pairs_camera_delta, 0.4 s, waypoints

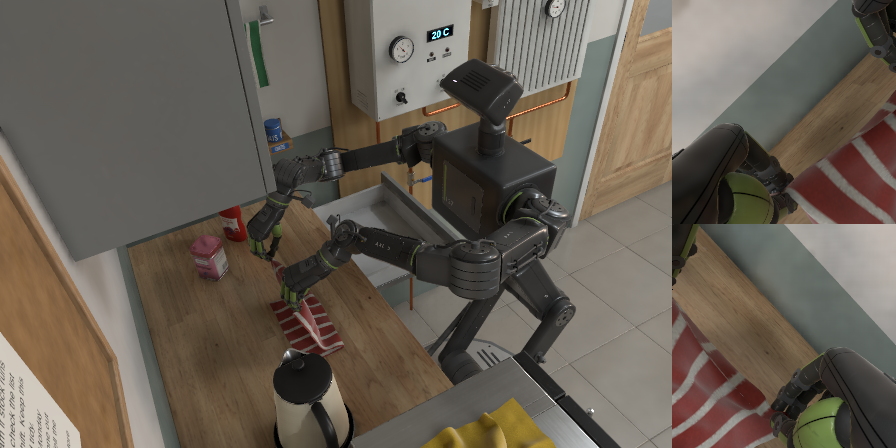R -171 79 1380, 9 78 62, -76 46 -47, 0, tips 16 46 121, 20 59 125, 5 56 123, -12 53 122, -28 55 109. L -95 179 1246, -14 81 58, 97 -2 25, 0, tips 13 -43 124, 22 -50 125, 5 -50 126, -13 -47 122, -28 -49 109. Base. Camera 2002, -9 -78 -62

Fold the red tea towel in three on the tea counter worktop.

R: position x=+1 y=-2 z=+1 rotation rx=-0.1 ry=+0.0 rz=+0.2 thumb thumb_x=+1 thumb_y=+15 thumb_z=-7 index index_x=+0 index_y=-13 index_z=-5 middle middle_x=-1 middle_y=-2 middle_z=-1 little little_x=+1 little_y=+1 little_z=+0 | L: position x=+1 y=-1 z=-1 rotation rx=-0.1 ry=-0.1 rz=+0.1 thumb thumb_x=+6 thumb_y=-31 thumb_z=-16 index index_x=-2 index_y=+18 index_z=-8 middle middle_x=+0 middle_y=+10 middle_z=-5 ring ring_x=+0 ring_y=+0 ring_z=+0 little little_x=+0 little_y=-1 little_z=+0 | base forward=+0 left=+0 turn_left=+0.0
